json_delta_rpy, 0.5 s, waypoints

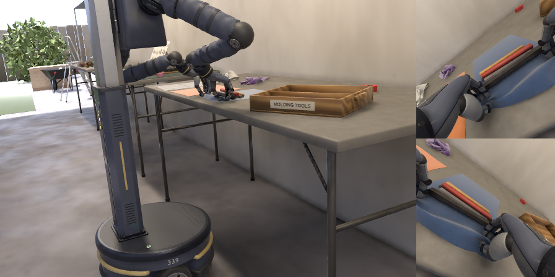R 350 -101 814, 12 7 -99, 99 -3 12, 14, tips 16 36 122, 21 65 125, 4 66 125, -12 62 122, -28 64 109. L 353 92 814, 12 -7 -99, -99 2 -12, 12, tips 16 -38 122, 21 -64 126, 4 -65 125, -13 -62 121, -28 -64 109. Base. Camera -418 -1678 1086, 39 89 -25, 91 -42 -8

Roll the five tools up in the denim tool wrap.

{"right": {"position": {"x": -12.1, "y": -0.6, "z": -3.7}, "rotation": {"roll": 0.0, "pitch": 0.1, "yaw": -0.1}, "grip": 0.34, "thumb": {"thumb_x": -1.2, "thumb_y": -17.5, "thumb_z": 3.1}, "index": {"index_x": 0.0, "index_y": 2.8, "index_z": 0.0}, "middle": {"middle_x": 0.0, "middle_y": 2.0, "middle_z": 0.0}, "ring": {"ring_x": 0.0, "ring_y": 5.0, "ring_z": 0.0}, "little": {"little_x": 0.0, "little_y": 5.5, "little_z": 0.0}}, "left": {"position": {"x": -12.0, "y": 0.3, "z": -4.0}, "rotation": {"roll": 0.0, "pitch": 0.2, "yaw": 0.0}, "grip": 0.34, "thumb": {"thumb_x": -1.0, "thumb_y": 19.4, "thumb_z": 2.8}, "index": {"index_x": 0.0, "index_y": -3.0, "index_z": 0.0}, "middle": {"middle_x": 0.0, "middle_y": -1.7, "middle_z": -0.4}, "ring": {"ring_x": 0.0, "ring_y": -4.0, "ring_z": 0.0}, "little": {"little_x": 0.0, "little_y": -6.0, "little_z": 0.0}}}
